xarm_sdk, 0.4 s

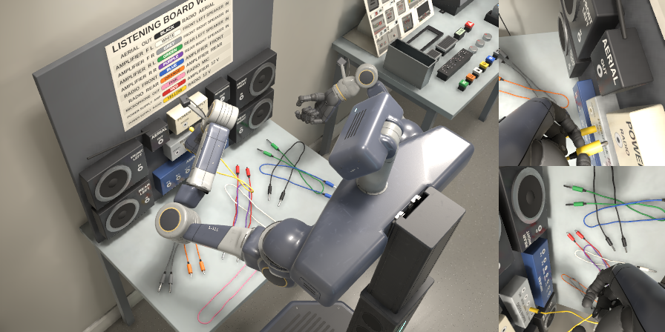R 450 -249 329, 53 85 0, 0 0 -100, 13, tips 17 27 106, 18 66 108, 6 44 74, -10 40 66, -21 39 60. L 597 25 317, 58 -53 -62, -1 -76 65, 1, tips 17 -34 107, 18 -56 109, 6 -45 62, -10 -43 56, -22 -42 51. Base. Camera -272 718 1571, 42 -45 -79, -71 -70 2
right.set_servo_cartesian([450.3, -249.2, 329.3, -89.9, -0.1, -31.8])
right.set_gripper_position(111)
right.move_thumb(17.0, 27.3, 106.2)
right.move_index(17.6, 66.0, 107.7)
right.move_middle(6.1, 43.6, 74.1)
right.move_ring(-10.0, 40.1, 66.4)
right.move_little(-21.5, 38.8, 60.0)
left.set_servo_cartesian([596.7, 24.6, 317.2, 133.7, -26.8, 24.6])
left.set_gripper_position(12)
left.move_thumb(17.4, -34.4, 106.6)
left.move_index(18.4, -56.0, 108.7)
left.move_middle(6.5, -45.4, 62.4)
left.move_ring(-9.9, -43.4, 55.6)
left.move_little(-21.7, -42.3, 50.5)
base.move(0.0, 0.0, 0.0)

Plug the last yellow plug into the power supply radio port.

right.set_servo_cartesian([450.4, -249.3, 329.3, -89.9, -0.2, -31.8])
right.move_thumb(17.0, 27.2, 106.2)
right.move_index(17.3, 65.5, 107.8)
right.move_middle(6.0, 43.7, 74.8)
right.move_ring(-10.0, 40.4, 66.6)
right.move_little(-21.1, 39.2, 60.3)
left.set_servo_cartesian([598.2, 24.4, 317.2, 133.6, -23.0, 22.1])
left.set_gripper_position(0)
left.move_thumb(18.8, -43.3, 102.7)
left.move_index(20.4, -47.0, 103.6)
left.move_middle(6.5, -44.6, 63.0)
left.move_ring(-10.0, -43.1, 55.6)
left.move_little(-21.3, -42.2, 50.5)
base.move(-0.1, 0.0, 0.0)
